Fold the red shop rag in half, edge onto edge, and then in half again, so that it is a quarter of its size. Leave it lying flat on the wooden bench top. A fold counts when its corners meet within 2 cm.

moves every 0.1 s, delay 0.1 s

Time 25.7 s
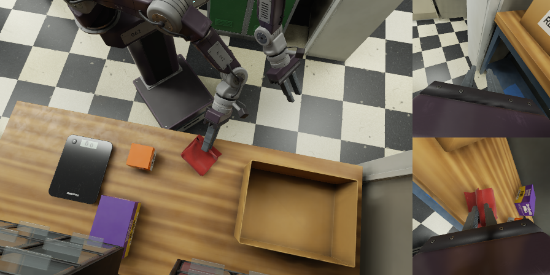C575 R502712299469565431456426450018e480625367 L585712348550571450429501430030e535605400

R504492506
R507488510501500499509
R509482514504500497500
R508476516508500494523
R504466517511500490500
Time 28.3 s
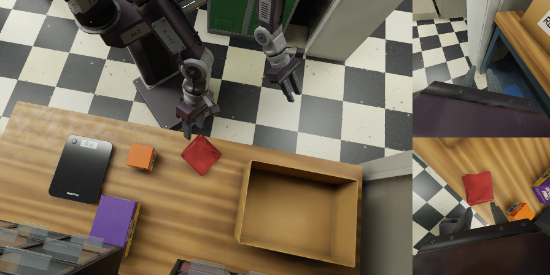C575 R490695309493595470437473427050e457590362 L585712348550571450429501430030e535605400

R489533501515502493500
R495528502513501494500
R498523502510501495500
R500519500
R501515499
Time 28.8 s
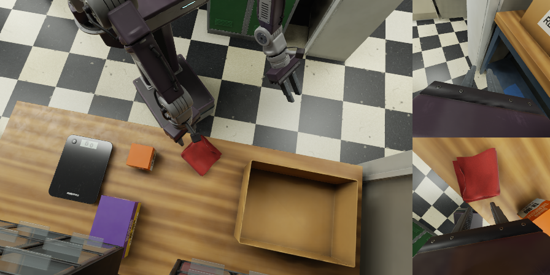C575 R485711309503600495433499426050e454599349 L585712348550571450429501430030e535605400

R501509497500500500500
R502505495
R503502491
R504500489
R504499488
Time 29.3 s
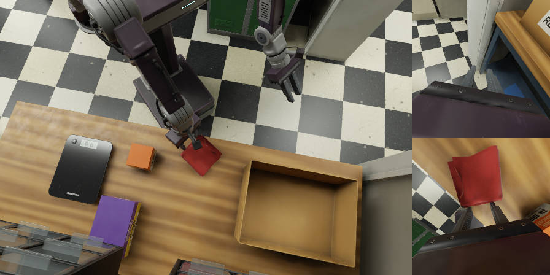C575 R486716306504600497433500426050e455605346 L585712348550571450429501430030e535605400

R504499488
R503499490
R502498494
R500494500
R499488503
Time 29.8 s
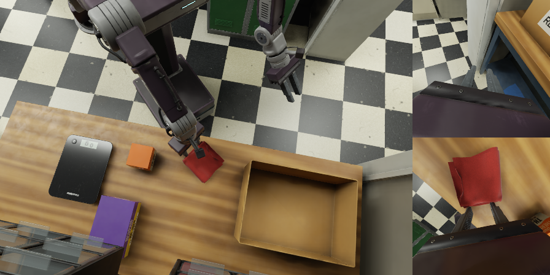C575 R488716301504600497433500426050e455609344 L585712348550571450429501430030e535605400

R499480502
R499476500
R500483500
R500493500
hold
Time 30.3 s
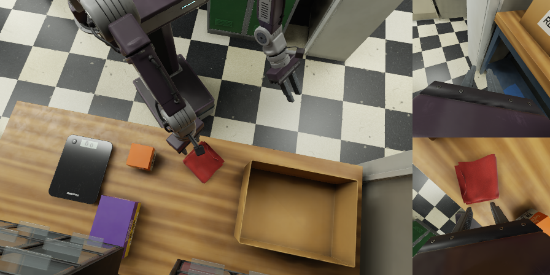C575 R488707301504600496433500426050e454603346 L585712348550571450429501430030e535605400

hold
hold
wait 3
R500500501
hold
hold
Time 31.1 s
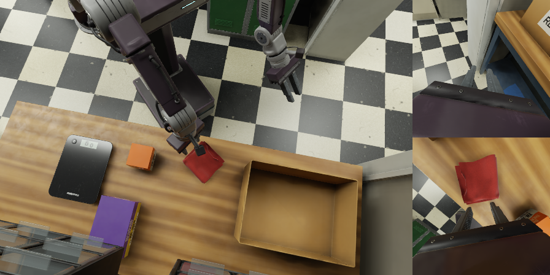C575 R489707301504600497433500426050e454604346 L585712348550571450429501430030e535605400

hold
R504497496500502500506
R508496490500504500510
R510500488
R508507490500502500500
R505513494
